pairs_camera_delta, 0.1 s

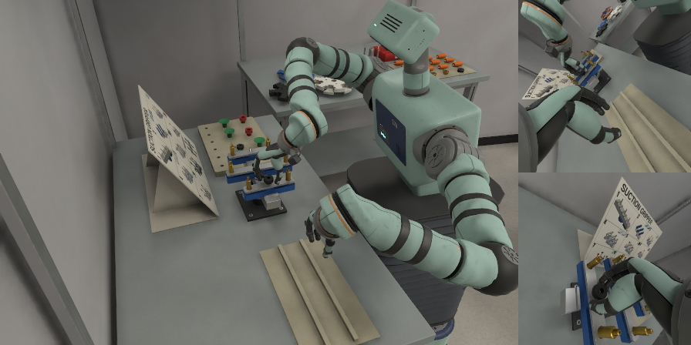R 25 15 1040, 3 81 59, -89 -24 38, 34, tips 12 16 105, 18 62 106, 3 62 106. L 129 151 829, 3 81 58, 31 55 -78, 36, tips 13 -15 104, 18 -64 105, 3 -63 105. Base. Camera 750, -3 -81 -58

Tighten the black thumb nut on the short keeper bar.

R: position x=+1 y=-2 z=+0 rotation rx=+0.0 ry=-1.4 rz=-1.0 grip=+1 thumb thumb_x=+0 thumb_y=+0 thumb_z=+0 index index_x=+0 index_y=+0 index_z=+0 middle middle_x=+0 middle_y=+1 middle_z=+0 | L: position x=+0 y=+0 z=+0 grip=+1 thumb thumb_x=+0 thumb_y=+0 thumb_z=+0 | base forward=+0 left=+0 turn_left=+0.0
